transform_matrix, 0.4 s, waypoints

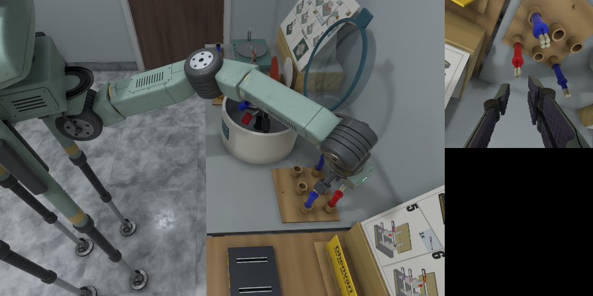R 807 -415 184, 49 10 -87, -19 98 1, 28. Base. Camera 373 -624 732, 25 59 -77, 92 -38 1
matrix: -0.852 -0.186 0.490 0.807 -0.158 0.983 0.098 -0.415 -0.499 0.007 -0.866 0.184; gripper: 0.028
base: 0.000 0.000 0.000

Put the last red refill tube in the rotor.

matrix: -0.850 -0.178 0.496 0.807 -0.152 0.984 0.093 -0.417 -0.505 0.004 -0.863 0.141
